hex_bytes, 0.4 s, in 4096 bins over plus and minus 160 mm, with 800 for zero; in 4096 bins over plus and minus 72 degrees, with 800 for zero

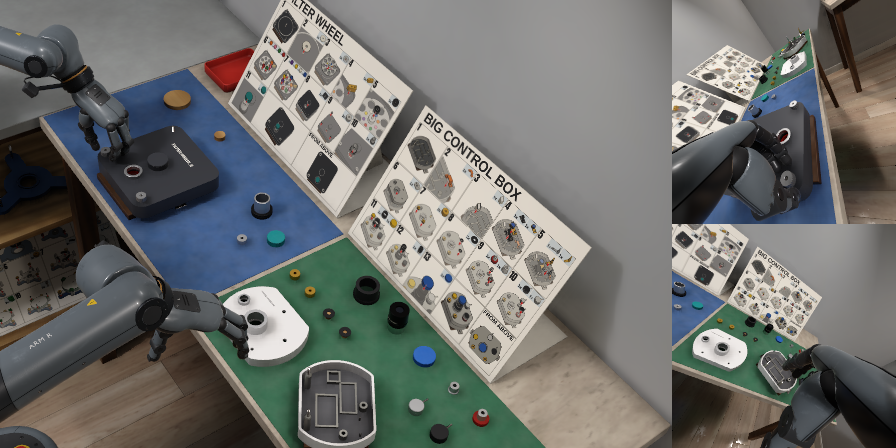R -115 1084 811, 0 100 0, 94 0 35, 96, tips 17 -13 122, 29 106 123, 6 107 125, -18 107 121. L -361 1252 1407, -1 100 0, -90 -1 43, 30, tips 17 -24 123, 26 -70 124, 6 -70 125, -13 -40 67. Base. Camera 2180, 6 71 70, 100 -8 0

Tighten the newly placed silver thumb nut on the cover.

8008008008008008000008008008008008008008008008008008008008047FD7FF800800800CEB7FF7BB8017F88517FF800863800800800800800800800
